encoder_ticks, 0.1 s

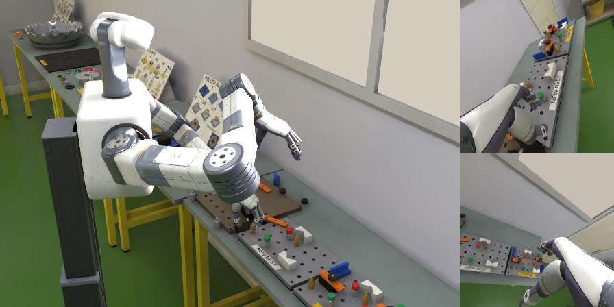R joints 108 50 -81 128 -103 93 -103, 460 -150 454, 0 0 -100, 100 0 0, 96, tips 15 -12 123, 21 106 124, 4 106 125, -13 107 122, -28 104 102. L joints 36 44 -76 118 13 -59 54, 433 85 75, 4 -2 -100, -89 45 -4, 38, tips 15 -20 124, 23 -74 126, 6 -74 125, -10 -41 66, -21 -39 60. Torso joints 888. Base. Camera 133 -1459 1126, 14 88 -44, 99 -16 -1
3276,2617,1125,3510,874,3105,879,96,15,-12,123,21,106,124,4,106,125,-13,107,122,-28,104,102,2453,2547,1185,3396,2201,1374,2666,38,15,-20,124,23,-74,126,6,-74,125,-10,-41,66,-21,-39,60,888,0,0,2048

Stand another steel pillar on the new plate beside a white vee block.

3276,2618,1125,3510,874,3105,878,96,15,-12,123,21,106,124,4,106,125,-13,107,122,-28,104,102,2491,2701,1129,3440,2332,1564,2480,39,15,-20,124,23,-74,125,6,-74,125,-10,-41,66,-21,-39,60,888,0,0,2048
